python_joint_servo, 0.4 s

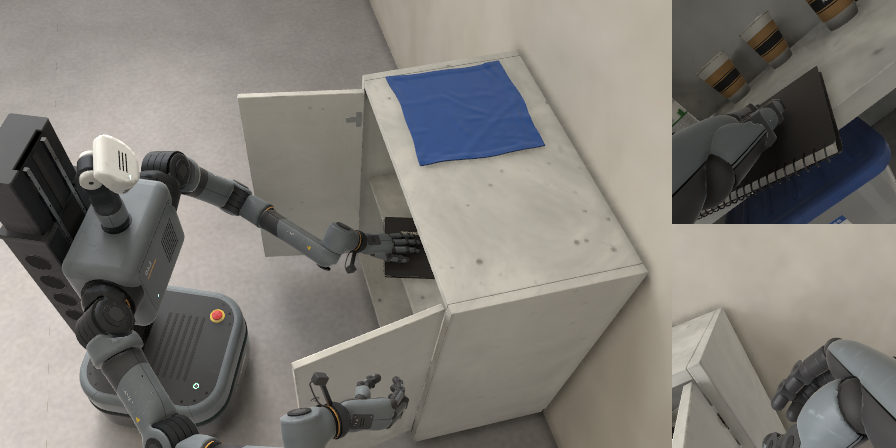R joints 51 54 -3 66 -93 70 -149, 697 -267 883, 15 82 -55, 98 -17 2, 21, tips 17 28 123, 25 66 125, 6 66 124, -14 66 121. L joints 18 28 -27 87 -10 -62 62, 657 282 455, 20 10 -97, -89 -39 -23, 31, tips 58 -103 74, 34 -145 94, 6 -156 97, -22 -146 95. Torso joints 294. Camera 686 -758 2112, -10 57 -82, 99 17 0
right.servo_j([0.894, 0.942, -0.047, 1.147, -1.619, 1.223, -2.607])
right.gripper.move(0.021)
right.move_thumb(0.017, 0.028, 0.123)
right.move_index(0.025, 0.066, 0.125)
right.move_middle(0.006, 0.066, 0.124)
right.move_ring(-0.014, 0.066, 0.121)
left.servo_j([0.311, 0.488, -0.471, 1.526, -0.175, -1.090, 1.080])
left.gripper.move(0.031)
left.move_thumb(0.058, -0.103, 0.074)
left.move_index(0.034, -0.145, 0.094)
left.move_middle(0.006, -0.156, 0.097)
left.move_ring(-0.022, -0.146, 0.095)
torso.move(0.294)

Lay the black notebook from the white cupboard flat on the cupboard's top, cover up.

right.servo_j([0.900, 0.941, -0.051, 1.140, -1.621, 1.223, -2.607])
right.gripper.move(0.020)
right.move_index(0.025, 0.065, 0.125)
right.move_ring(-0.015, 0.066, 0.121)
left.servo_j([0.296, 0.489, -0.451, 1.597, -0.087, -1.194, 1.022])
left.gripper.move(0.015)
left.move_index(0.031, -0.132, 0.107)
left.move_middle(0.006, -0.135, 0.117)
left.move_ring(-0.021, -0.134, 0.107)
torso.move(0.293)
